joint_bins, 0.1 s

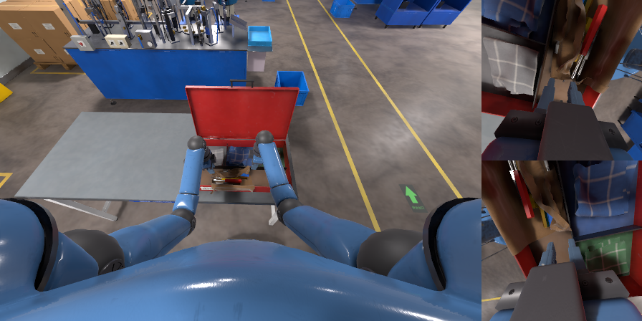R joints -13 21 80 8 -100 -71, 550 -74 903, -1 14 -99, 100 -8 -2, 28. L joints -3 15 88 8 -102 -80, 528 158 897, 1 -14 -99, -100 -8 1, 28. Torso joints 759. Base. Head 0 58. Camera 100 0 1671, 53 0 -85, 0 -100 0

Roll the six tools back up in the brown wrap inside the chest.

127 128 128 126 129 137 88 128 127 129 128 129 136 77 128 128 128 128 128 128
